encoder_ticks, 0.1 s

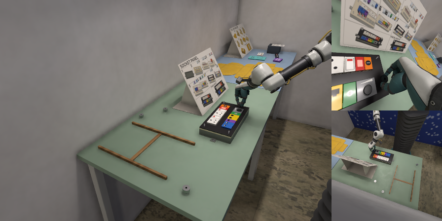R joints -34 60 89 14 -55 102, 247 -642 67, 0 0 -100, 25 -97 0, 10, tips 15 29 125, 16 63 126, 6 44 69, -10 40 63, -21 40 56. Torso joints 454. Base. Camera 667 354 599, -2 -87 -48, -100 5 -4
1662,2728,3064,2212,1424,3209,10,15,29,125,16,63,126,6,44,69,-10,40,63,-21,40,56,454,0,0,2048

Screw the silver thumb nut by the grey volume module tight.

1662,2729,3065,2213,1423,3210,15,16,24,125,15,67,126,6,44,69,-10,40,63,-21,40,56,454,0,0,2048
